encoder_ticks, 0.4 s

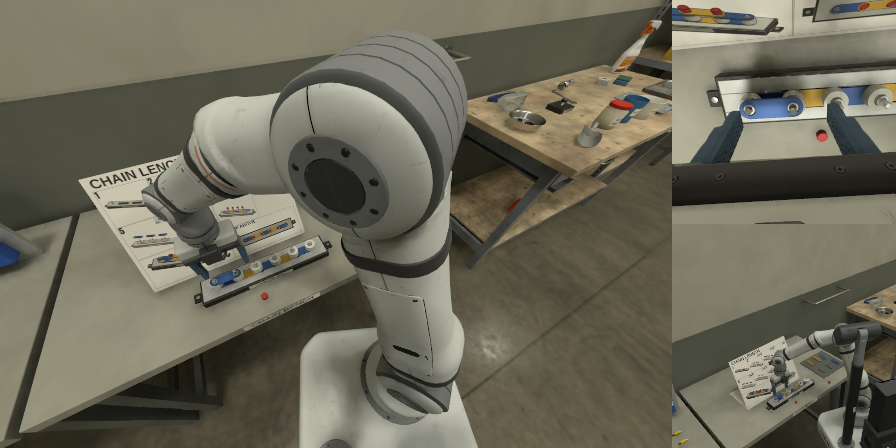R joints -58 14 112 0 54 35, 301 385 947, 0 0 -100, 40 -92 0, 83. Torso joints 406. Base. Camera 0 144 1434, 64 -5 -77, -8 -100 0
1389,2204,3324,2046,2662,2443,83,406,0,0,2048

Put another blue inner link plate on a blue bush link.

1553,2155,3374,2047,2663,2126,92,406,0,0,2048
